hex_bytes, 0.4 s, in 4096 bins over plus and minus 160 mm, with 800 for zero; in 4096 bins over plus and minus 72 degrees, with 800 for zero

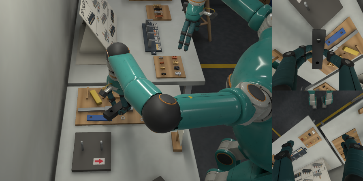R 232 730 1063, 0 100 0, -47 0 -88, 126, tips 0 -75 146, 12 74 147, -12 74 147. L -36 858 806, 0 100 0, -73 0 68, 24, tips 0 22 145, 12 -19 146, -12 -19 146. Camera 971, 2 69 72, 100 -3 0

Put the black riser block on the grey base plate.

8008008008008008000008008008008008008008008008009C77C38048017F697FEDA800800800800800800800800800
